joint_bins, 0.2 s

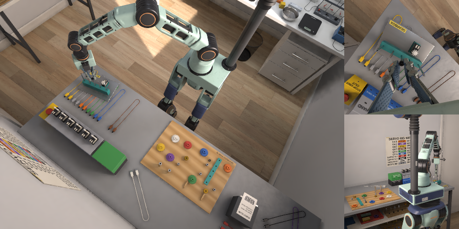R joints 51 51 2 71 -2 58 -105, 427 -469 142, 0 0 -100, -84 55 0, 13. Torso joints 405. Base. Camera 781 187 1173, -39 -14 -91, -56 82 11

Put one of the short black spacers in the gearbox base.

128 132 128 129 128 123 128 16 128 128 128 128
